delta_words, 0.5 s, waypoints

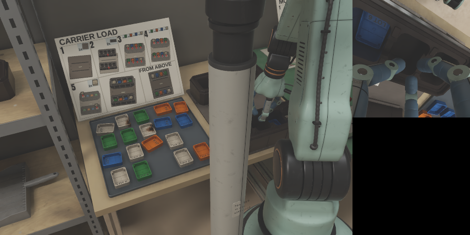R 255 640 727, -9 100 -3, -93 -10 -36, 19, tips 0 -18 147, 15 9 146, -15 9 146. Base. Camera 744, -2 67 75, 100 2 0

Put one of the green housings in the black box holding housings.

R left 184 down 7 near 71 tipaway 3 tipright 7 close 1t500500500i500500500m500500500
